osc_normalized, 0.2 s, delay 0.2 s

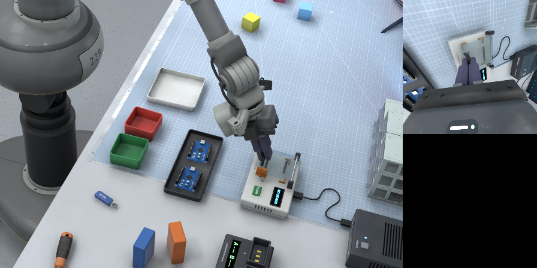R 668 -216 821, 41 0 -91, 91 -1 41, 6. Camera 711 -1258 1862, -13 70 -70, 96 27 9

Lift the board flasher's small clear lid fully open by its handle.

[0.032, 0.004, 0.067, 0.000, 0.000, 0.000, 0.84]
